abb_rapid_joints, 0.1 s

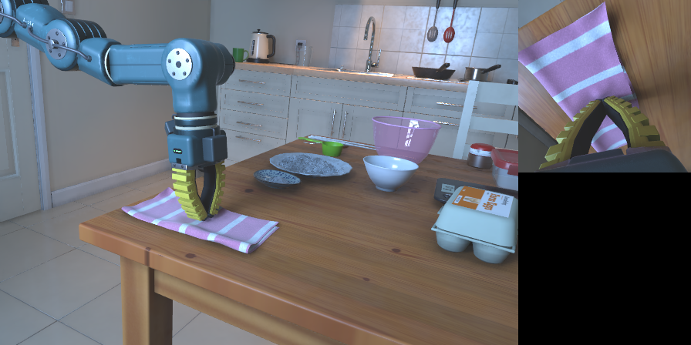R joints -3 -11 70 36 0 -88 13, 445 -34 6, 11 1 -99, 17 99 2, 0. Torso joints 315. Base. Camera 789 -528 263, -43 85 -29, 88 47 7
MoveAbsJ [-3.4,-11.1,69.8,36.0,-0.1,-88.1,13.2], vmax, fine, tool0;
g_MoveTo 0.0;
Set_torso [315.1];
Set_base [0.0,0.0,0.0];

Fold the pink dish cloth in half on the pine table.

MoveAbsJ [-3.4,-11.4,70.2,36.2,-0.2,-88.9,13.1], vmax, fine, tool0;
g_MoveTo 0.3;
Set_base [0.0,-0.1,0.0];
